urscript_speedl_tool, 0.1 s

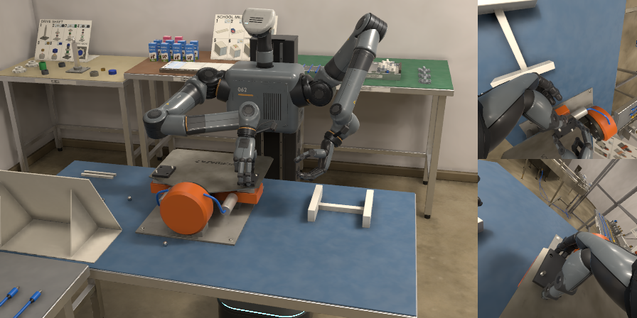R 7 864 1744, 1 100 -2, -25 -2 -97, 74, tips 17 -3 124, 27 88 125, 6 88 124, -14 43 56. L 181 818 1716, -96 14 -23, -19 -96 21, 34, tips 17 -22 124, 26 -72 125, 6 -72 124, -15 -72 121. Base. Camera 990, -1 41 91, 100 3 0

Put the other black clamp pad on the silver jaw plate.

speedl(in_tool([-0.001, 0.000, 0.014, 0.00, 0.00, 0.00]), a=5) # right
rq_move(97) # right
set_thumb([0.000, 0.000, 0.000]) # right
set_index([0.000, 0.000, 0.000]) # right
set_middle([0.000, 0.000, 0.000]) # right
set_ring([0.000, 0.000, 0.000]) # right
speedl(in_tool([0.000, 0.000, 0.000, 0.00, 0.00, 0.00]), a=5) # left
rq_move(164) # left
set_thumb([0.000, 0.000, 0.000]) # left
set_index([0.000, 0.000, 0.000]) # left
set_middle([0.000, 0.000, 0.000]) # left
set_ring([0.000, 0.000, 0.000]) # left
set_base([0.000, 0.000, 0.00])
